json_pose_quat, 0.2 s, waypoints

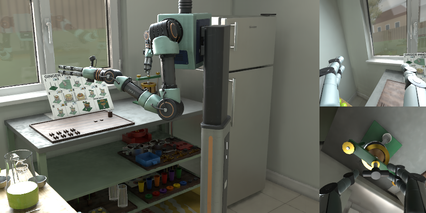R 539 -638 244, 8 -2 -100, -18 98 -4, 63, tips 0 -41 146, 12 40 147, -12 40 147. L 549 249 374, 100 -2 8, -1 -98 -18, 126, tips 0 75 145, 12 -74 147, -12 -74 147. Base. Camera -517 1692 650, 37 -89 -26, -92 -38 -1
{"right": {"position": [0.539, -0.638, 0.244], "rotation": [0.040, -0.092, 0.995, -0.016], "gripper": 0.063, "thumb": [0.000, -0.041, 0.146], "index": [0.012, 0.040, 0.147], "middle": [-0.012, 0.040, 0.147]}, "left": {"position": [0.549, 0.249, 0.374], "rotation": [0.057, -0.673, 0.068, -0.734], "gripper": 0.126, "thumb": [0.000, 0.075, 0.145], "index": [0.012, -0.074, 0.147], "middle": [-0.012, -0.074, 0.147]}, "base": [0.000, 0.000, 0.000]}

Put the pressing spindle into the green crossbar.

{"right": {"position": [0.537, -0.637, 0.244], "rotation": [0.037, -0.092, 0.995, -0.016], "gripper": 0.065, "thumb": [0.000, -0.041, 0.145], "index": [0.012, 0.041, 0.147]}, "left": {"position": [0.548, 0.250, 0.374]}}
